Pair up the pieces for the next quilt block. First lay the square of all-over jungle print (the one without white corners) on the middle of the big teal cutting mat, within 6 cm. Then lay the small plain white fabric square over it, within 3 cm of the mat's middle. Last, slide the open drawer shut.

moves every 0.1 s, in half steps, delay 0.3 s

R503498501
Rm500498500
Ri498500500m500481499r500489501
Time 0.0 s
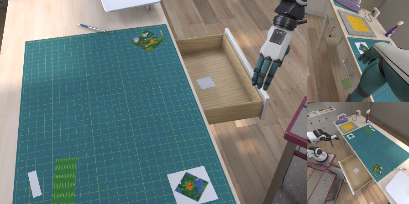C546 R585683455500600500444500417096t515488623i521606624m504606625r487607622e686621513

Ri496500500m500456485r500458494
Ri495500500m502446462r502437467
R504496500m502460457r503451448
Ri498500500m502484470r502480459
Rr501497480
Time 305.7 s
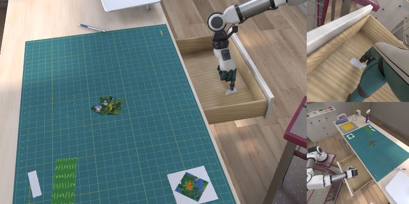C546 R571757534498600508531509405070t515488623i515603625m506543574r490540566e647666549

hold
hold
Rt500497499i500505498m500501505r500500501
Rt499489495i502513494m499510522r499502515
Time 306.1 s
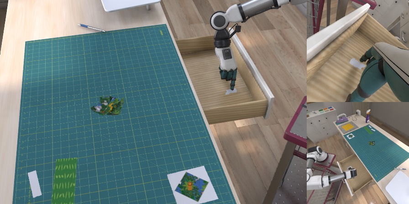C546 R572756534497600509527509404071t515488623i515605624m506543574r490540566e650665549

Rt499482489i504519488m498545539r498525542
Rt503480486i505518487m498577529r497562545
Rt503486488i504513489m499574507r499586518
Rt501493493i502507493
Rt497498497
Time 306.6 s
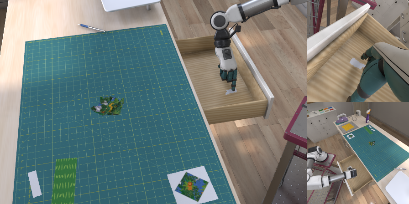C546 R572756534497600509527509404095t514477618i517617619m505557601r489543587e650665549

Rt498500499r500509495
hold
Rt517511507i501502499m500502500
Rt549540510i502505497m500506501r499503499
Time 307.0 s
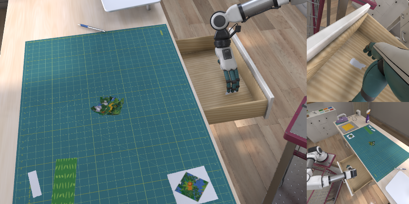C546 R572756534497600509527509404096t516464606i521630607m504630608r488628606e650665549

Rt564573497i504508494m501516498r498505499
Rt547596474i504510492m501520493r496510495
Rt501597460i503506495m501511496r496509496
Rt477567469i502503498m500503500r497505497
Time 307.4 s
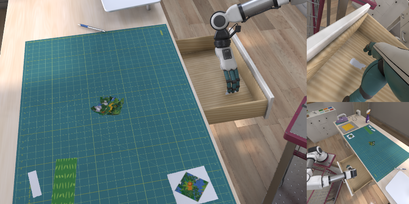C546 R572756534497600509527509404096t537477614i522632606m504633608r487632604e650665549

Rt471535484i501502498m500500501r499502498
Rt485511497m500502499r499502498
R501496502t491504500m500502498
R496498506503494501500r500501499
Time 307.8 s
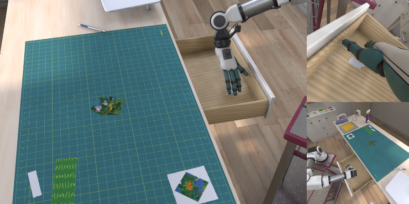C546 R572756534497600509527509404040t573592578i526642599m505651603r483643600e650665549

R492502512508488504500
R496504518512492504500
R502504523515498505500
R507506523515500505500
